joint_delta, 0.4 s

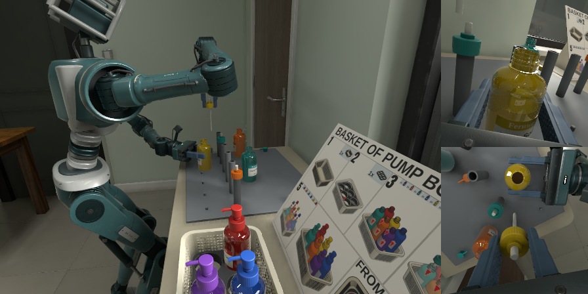R joints 98 49 -75 115 -77 106 -158, 391 -190 1071, 1 0 -100, -73 69 -1, 31. L joints 40 8 -95 100 -52 -37 -88, 339 -227 895, 51 -86 0, -86 -51 0, 54. Torso joints 381. Base. Camera -114 -1010 1241, 52 78 -34, 82 -57 -4

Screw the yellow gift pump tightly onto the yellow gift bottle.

R507583518592545504418495 L501500500502503499499490 T499
